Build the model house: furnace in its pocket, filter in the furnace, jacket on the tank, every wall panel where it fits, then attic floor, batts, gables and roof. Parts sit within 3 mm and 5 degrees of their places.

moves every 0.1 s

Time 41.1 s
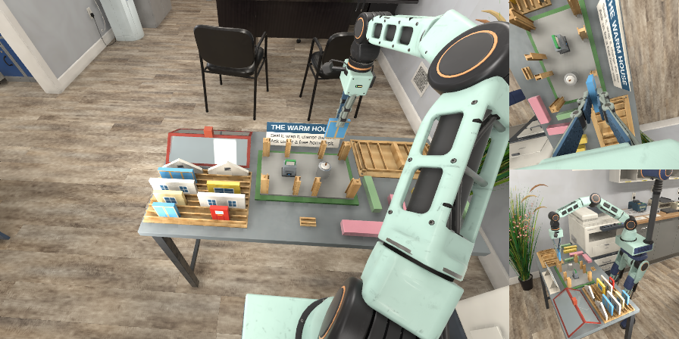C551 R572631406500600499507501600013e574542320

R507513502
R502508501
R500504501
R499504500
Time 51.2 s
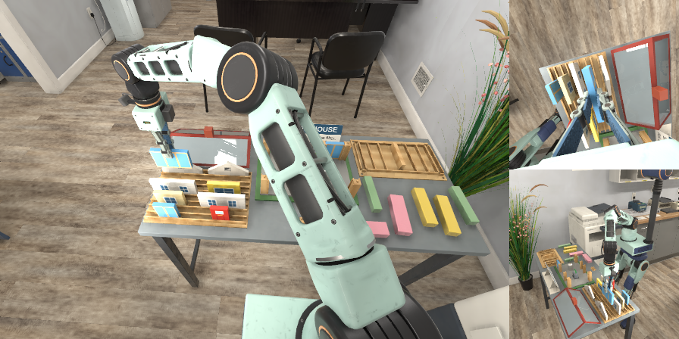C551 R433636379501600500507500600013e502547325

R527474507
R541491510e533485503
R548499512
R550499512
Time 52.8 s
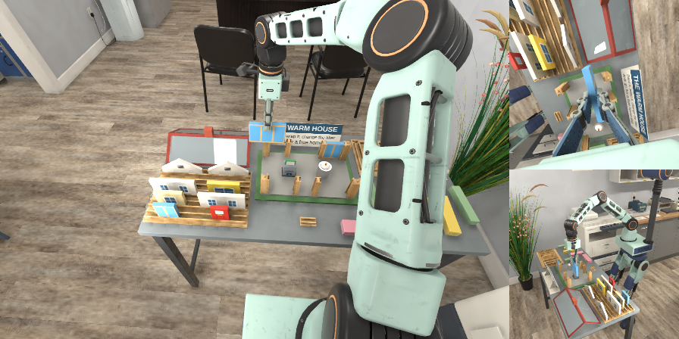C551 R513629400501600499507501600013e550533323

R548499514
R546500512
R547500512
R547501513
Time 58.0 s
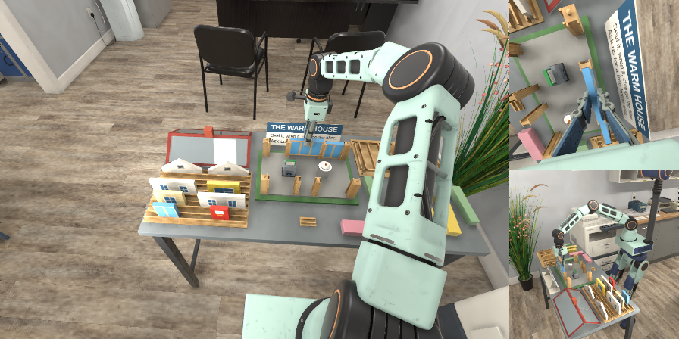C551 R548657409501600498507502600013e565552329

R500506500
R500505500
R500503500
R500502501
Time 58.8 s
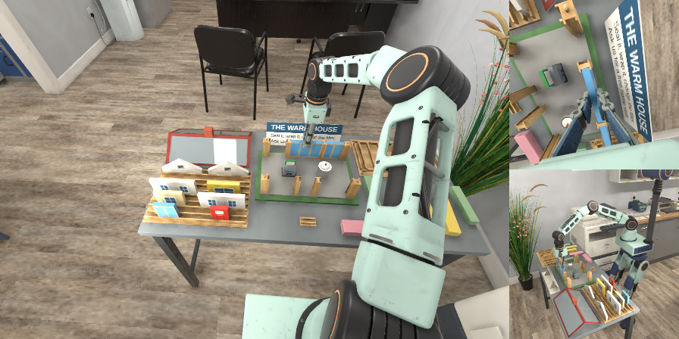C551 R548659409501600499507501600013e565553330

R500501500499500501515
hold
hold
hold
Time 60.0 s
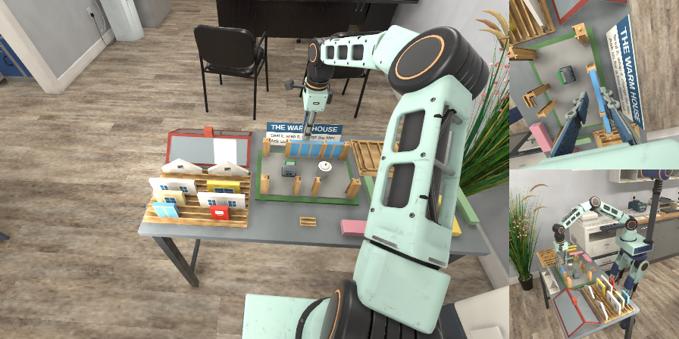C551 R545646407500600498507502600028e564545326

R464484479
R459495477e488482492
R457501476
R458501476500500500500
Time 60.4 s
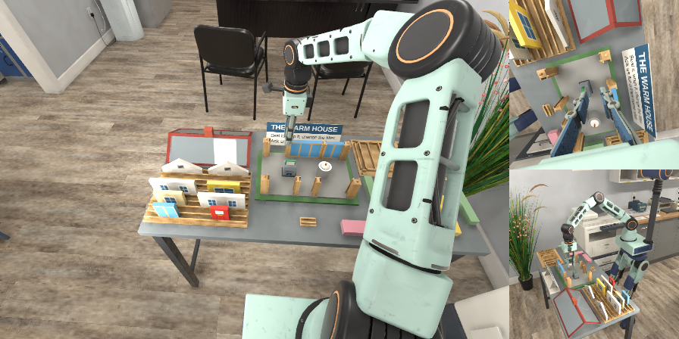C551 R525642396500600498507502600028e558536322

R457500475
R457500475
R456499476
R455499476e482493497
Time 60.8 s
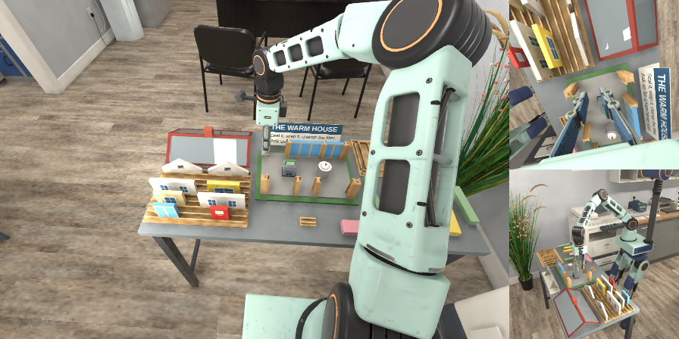C551 R506641386500600499507501600028e550530320

R455499477
R456500477500500500505
R456501477
R455501477
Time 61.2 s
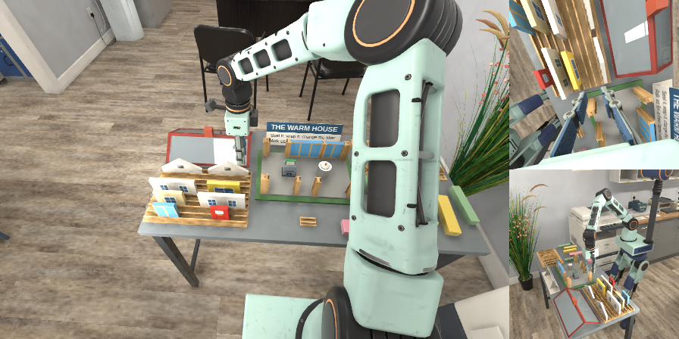C551 R487642375501600499507501600034e540527319

R457500477500500501497
R457498475
R457498475
R456500475e477501500
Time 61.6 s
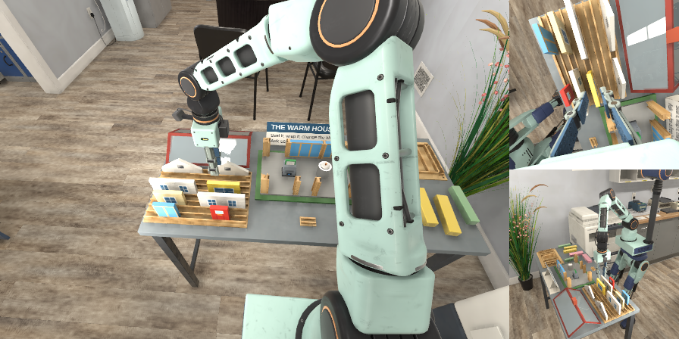C551 R467641365500600499507501600030e530526318

R457500477
R457500477500500500500
R457500477
R455501477
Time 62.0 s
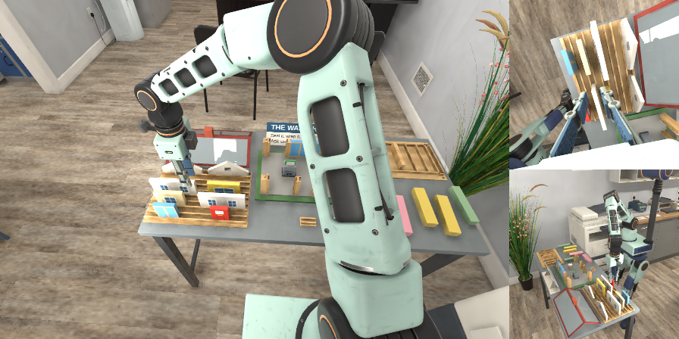C551 R450641356501600499507501600030e518528317

R456502477
R457506476
R466519480
R476532486
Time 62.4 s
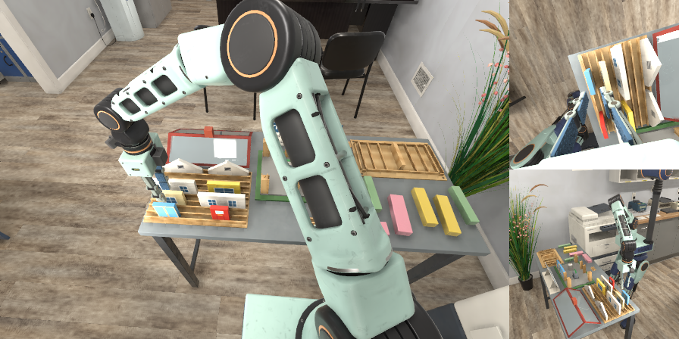C551 R432647345501600499507501600030e505533317

R487537494e485521509
R496535498
R501527501
R501517500
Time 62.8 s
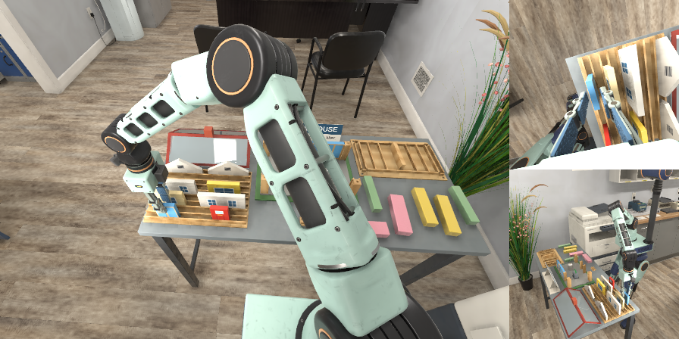C551 R429660344501600499507501600030e499541320

R500508499
R500503500
hold
R500500500
R500500500500500500478
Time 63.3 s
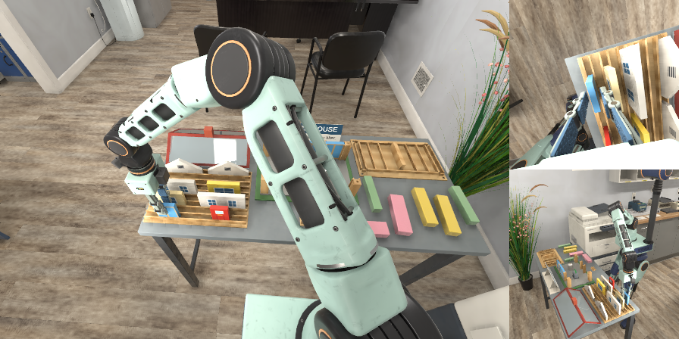C551 R429662344500600499507501600030e499542320

hold
hold
hold
hold
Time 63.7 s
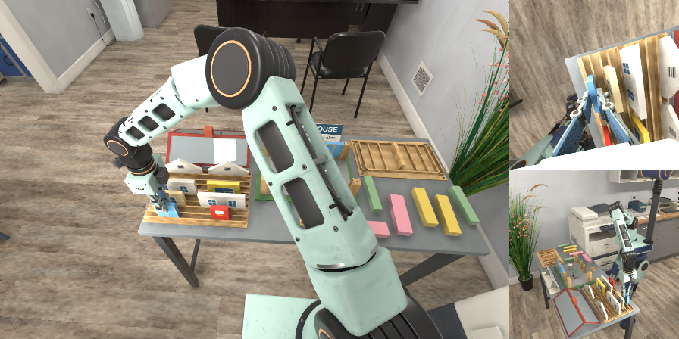C551 R429662344500600499507501600013e499542320

hold
R500500500500500500494
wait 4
R500493499
R500485499
R500476500
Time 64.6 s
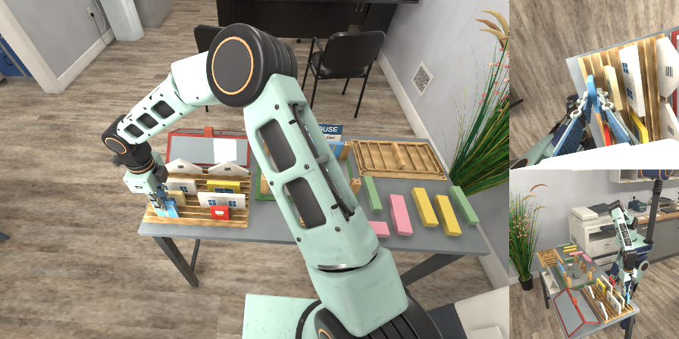C551 R429659344500600499507501600013e500540320

R500469500
R500461500
R501456500
R503454501
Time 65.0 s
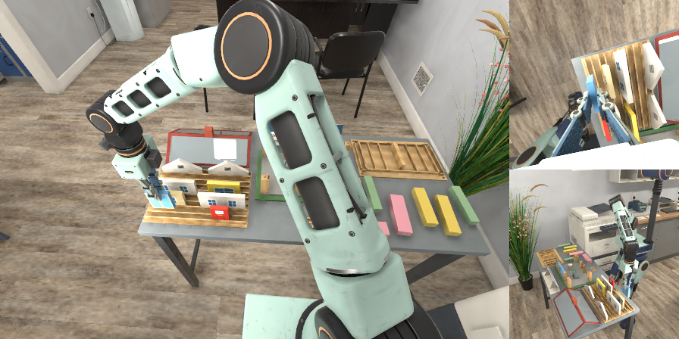C551 R429642344500600500507500600013e504532315

R508458505e515484493
R520472515
R532487524
R538496528
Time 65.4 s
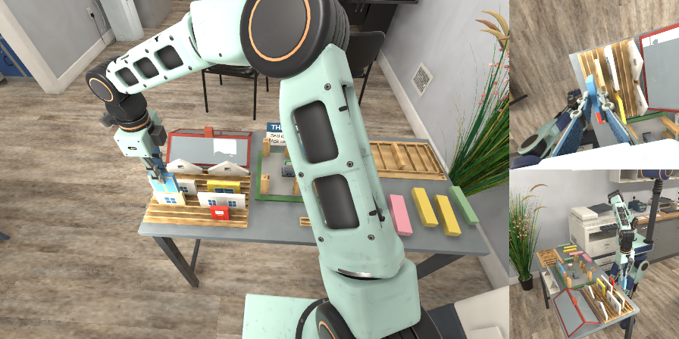C551 R438630350500600499507501600013e512526314

R540499529
R540501529
R539501529
R539501529
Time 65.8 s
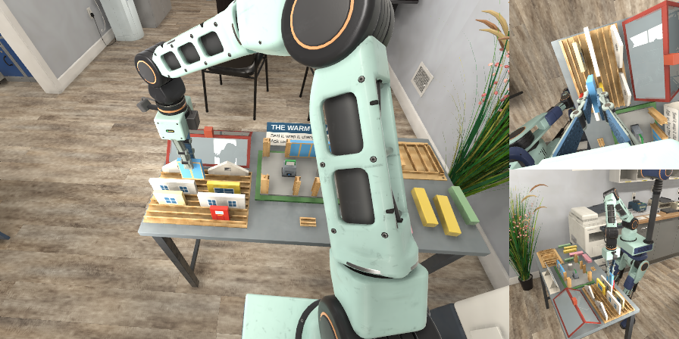C551 R455630362500600499507501600013e523525315

R540501528
R539500527
R538499527
R538500528e521506506
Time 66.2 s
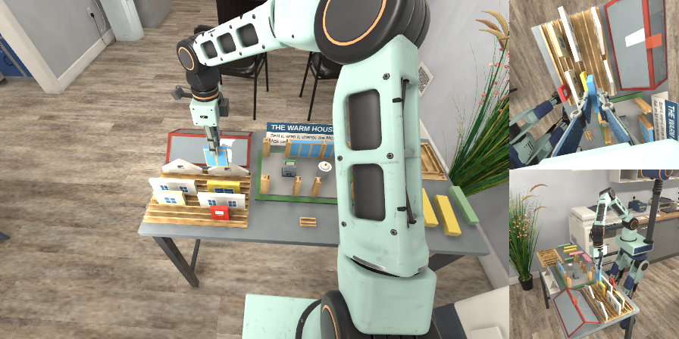C551 R470630373500600499507501600013e532526317

R539500529
R540500529
R539500527
R539501528
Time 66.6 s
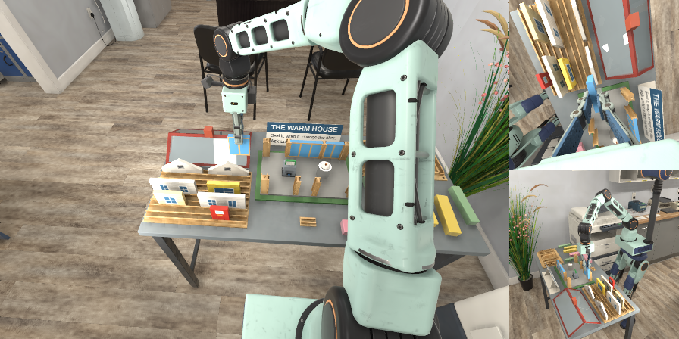C551 R487630385500600499507501600013e540529320

R539500529
R540499528
R540499527
R538499528
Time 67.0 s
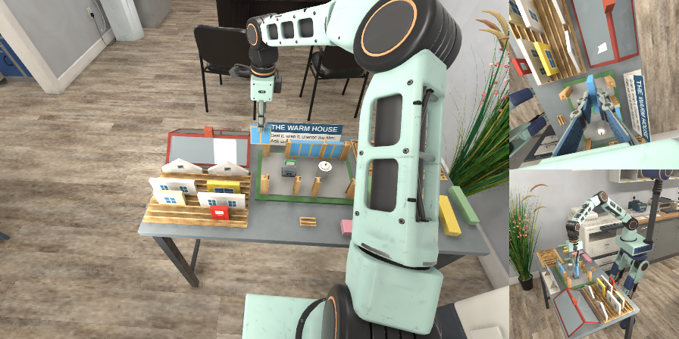C551 R507629399500600499507501600013e547534324

R537500528
R532505524
R525511518
R514514511
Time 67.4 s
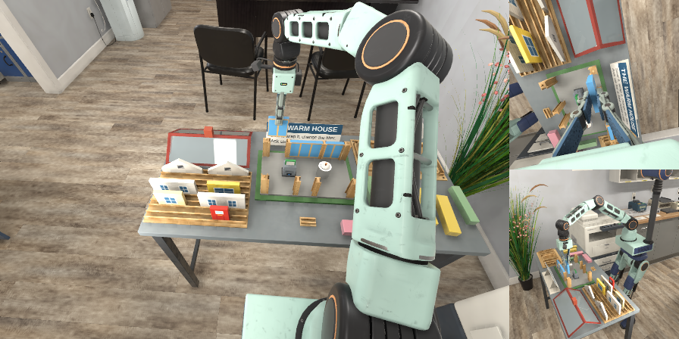C551 R521632409500600499507501600013e550541328

R505514505
R501509501
R500505500
R500503500
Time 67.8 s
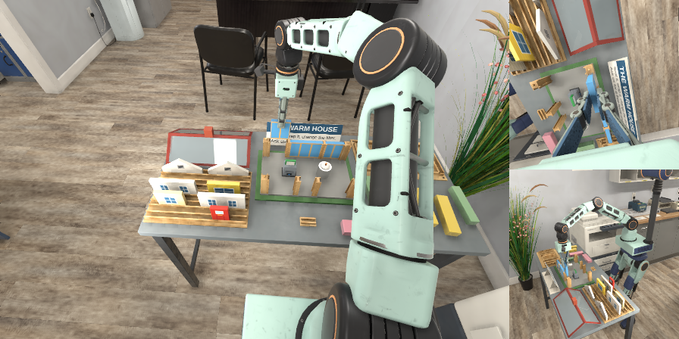C551 R522636411501600499507501600013e551543329

R499504499
R499504500
R500504500
R500503500
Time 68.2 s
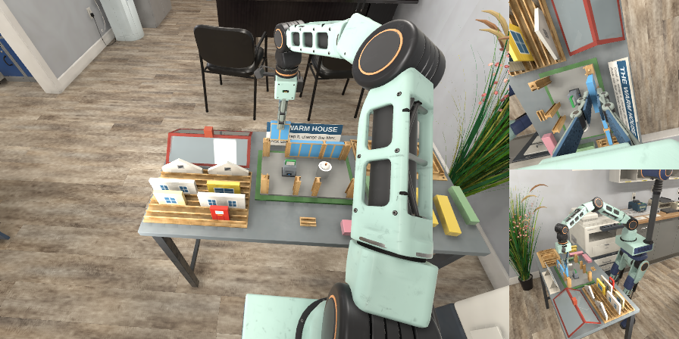C551 R522637411501600499507501600013e551544329

R500503500
hold
hold
hold
R499500500
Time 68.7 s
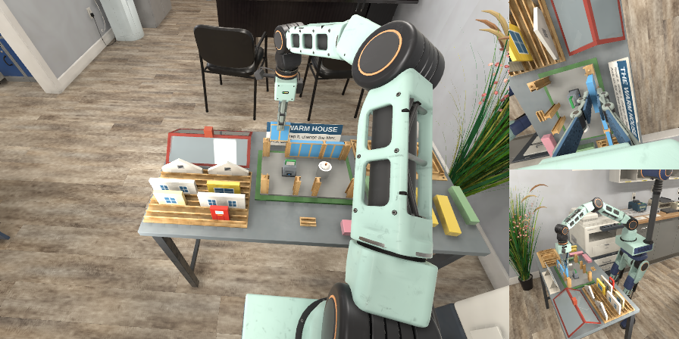C551 R522638411500600499507501600013e551544330

R499501500
R499502500
R500502500e504502500
R500503500
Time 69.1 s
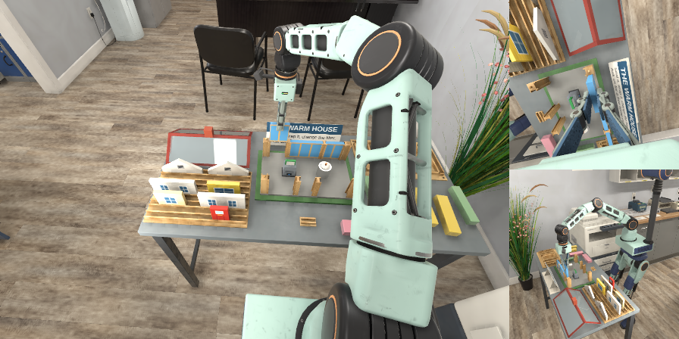C551 R522639411500600499507501600013e551545330

R501503500
R500503500
R500504499
hold
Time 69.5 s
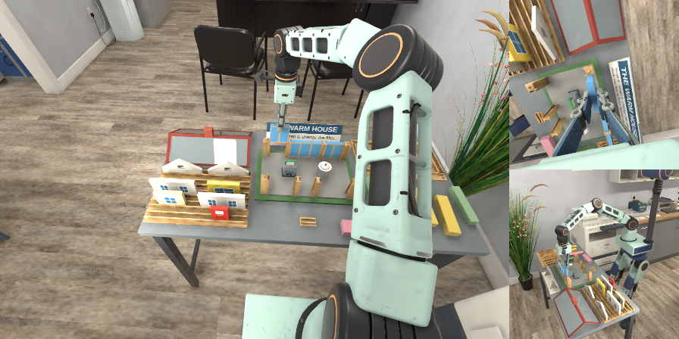C551 R522641411500600499507501600013e552546330

hold
hold
R500503500
R500507500
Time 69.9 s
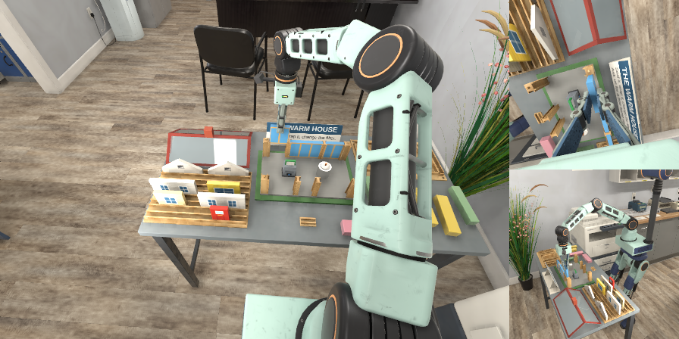C551 R522642411500600499507501600013e552546330

R499512500
R499514500
R499516500501500500500
R500516500
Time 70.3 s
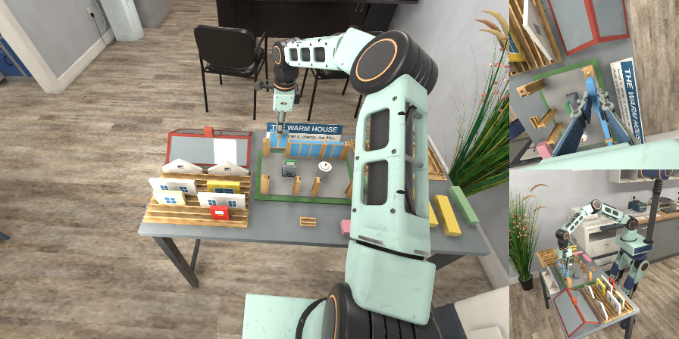C551 R522648411501600500507500600013e552548331

R500515500
R500515500
R500515499
R500514500
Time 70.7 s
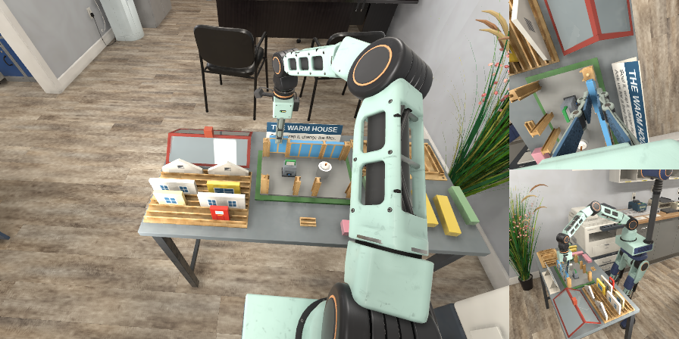C551 R522655410500600500507500600013e552551333

R500512501
R500510501
R500507500
R501504500
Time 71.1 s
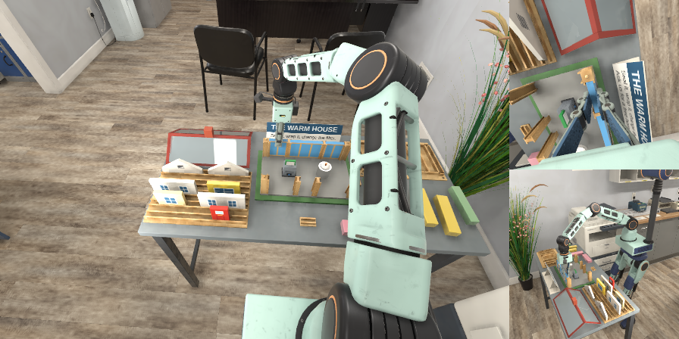C551 R522659411500600500507500600013e551553334

R501502500
R501502500
hold
hold
R500501500500500500515
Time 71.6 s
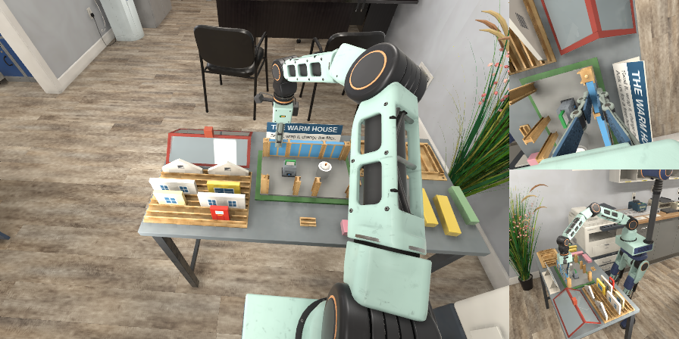C551 R522659411500600500507500600013e552553334

hold
hold
hold
hold
hold
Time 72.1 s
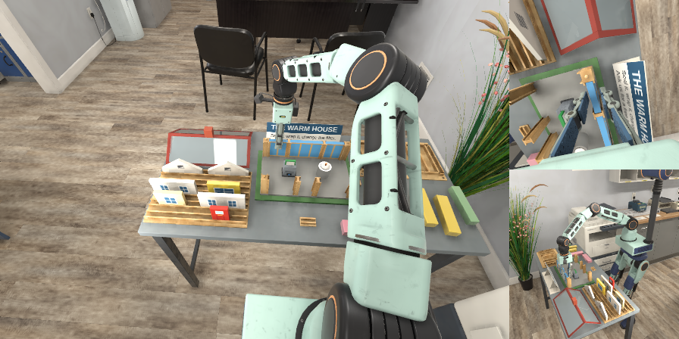C551 R522660411500600500507500600028e552553334

R501493500
R501484500
R499474500
R496468498
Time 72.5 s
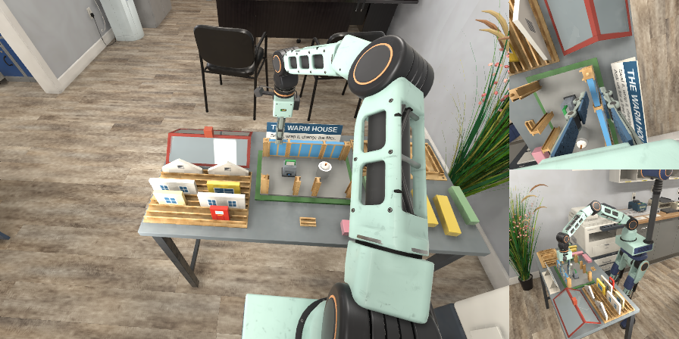C551 R522651411500600500507500600028e552550332

R485468493
R472474487
R462486483e487488495
R458497480
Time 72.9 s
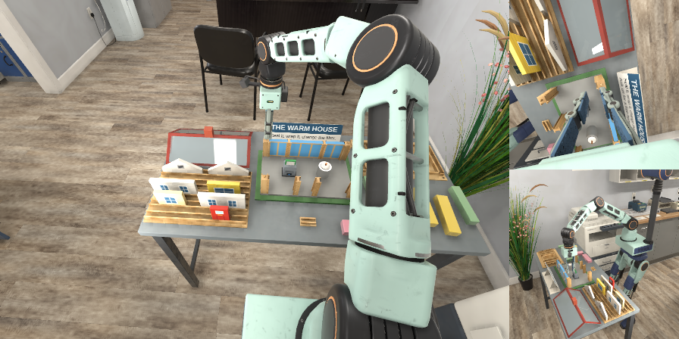C551 R509642405501600500507499600028e548542329

R456501478
R456500478499500500504
R456499479
R455500479
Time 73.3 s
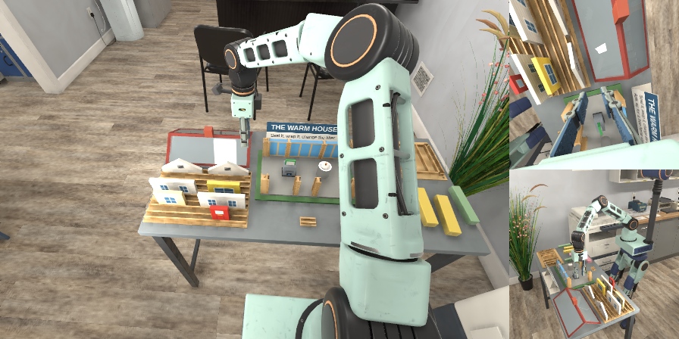C551 R489642395501600500507500600032e539539328

R455500478500500501497
R456499477
R456499478
R456499479
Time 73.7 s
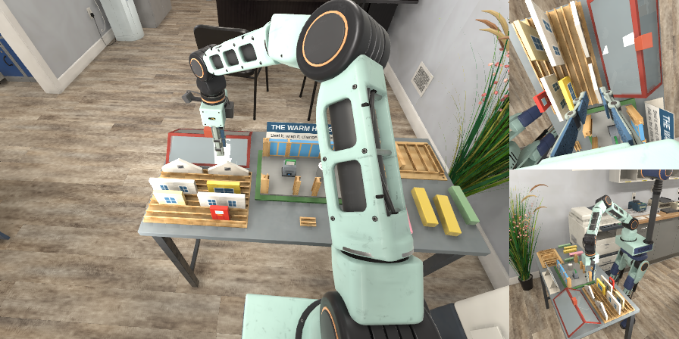C551 R469642385500600500507500600029e528537326

R456500479
R455500479e476505500
R453500478
R454501478
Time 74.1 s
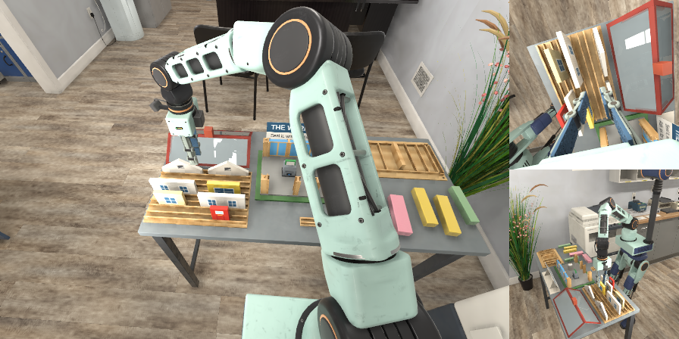C551 R449642376500600500507500600029e517539325

R455502478
R458506480
R466519485
R476533489
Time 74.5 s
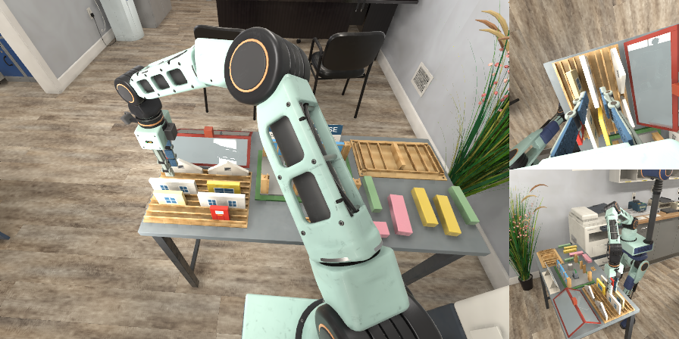C551 R433648368501600500507500600029e504543324

R488538495
R497534499
R500525500
R500517499
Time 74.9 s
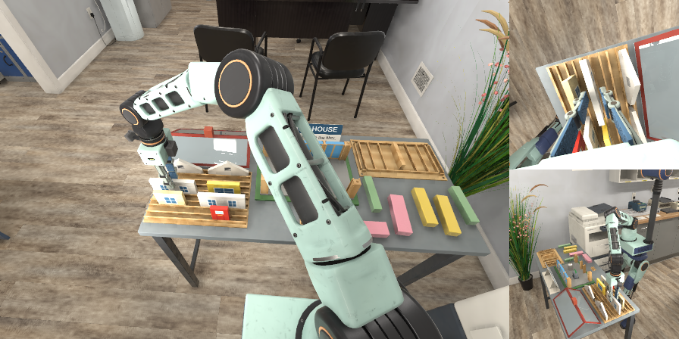C551 R431661367500600500507500600029e500551326

R500508499
hold
R500500500
hold
R500500500500499500478
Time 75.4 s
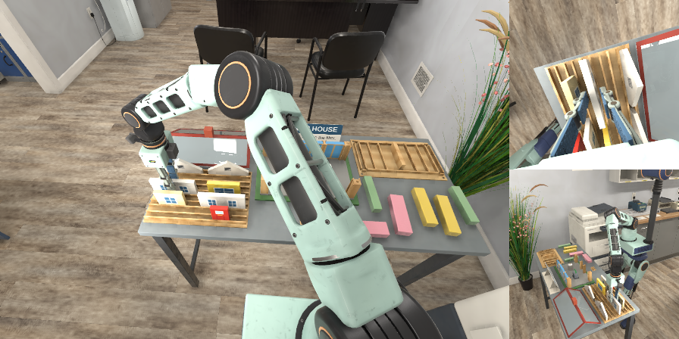C551 R431662367500600500507500600029e500552327

hold
hold
hold
hold
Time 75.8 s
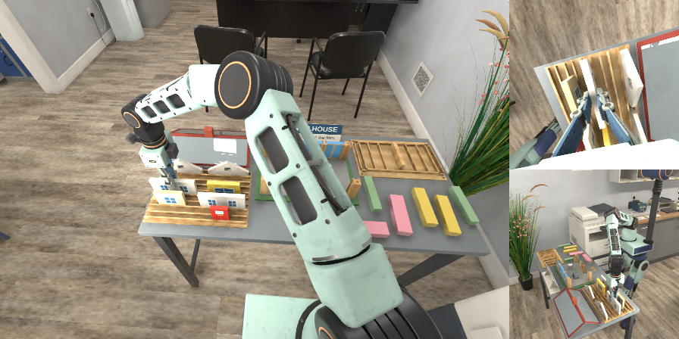C551 R431662367500600500506500600013e500552327

hold
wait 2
R500493500
R500484501
R500473501
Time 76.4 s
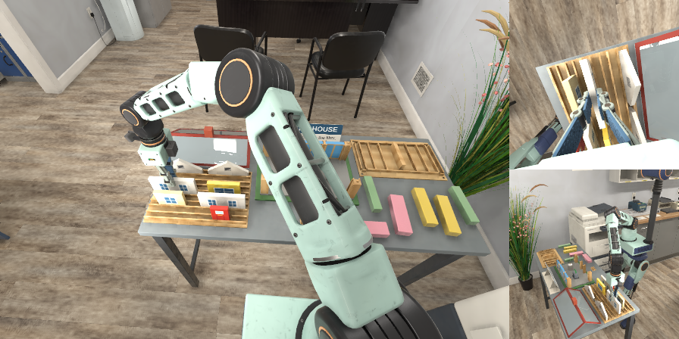C551 R431659367500600500506500600013e500550326

R501465500e507486496
R501457499
R501453498499501500500
R505452499499503499500
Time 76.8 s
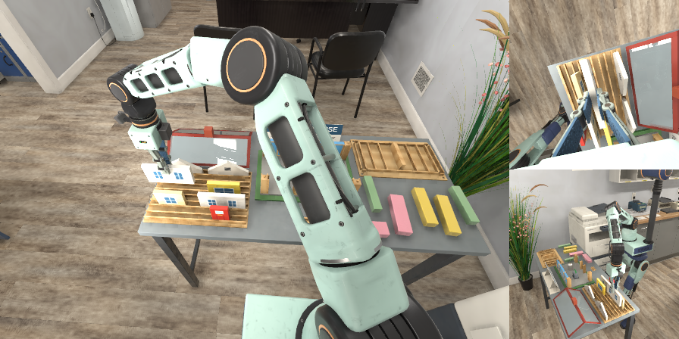C551 R431641367500600500507500600013e504542323

R514457501500506499500
R531474504500510500500
R546491506499513500500
R551500506499514500500
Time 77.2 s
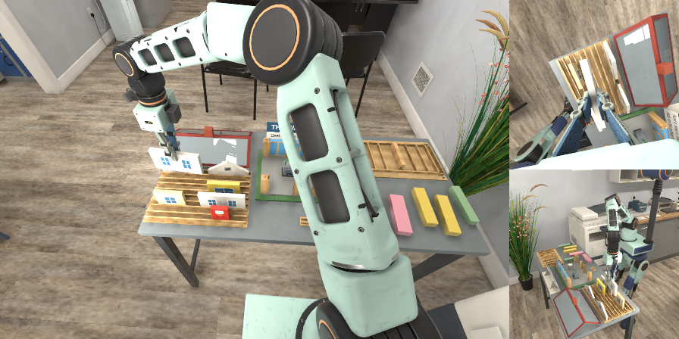C551 R444629368500600500521500598013e513531319

R551501506500515500500
R549500505500515500500e530485493
R550499506499514499500
R549498507499514499500
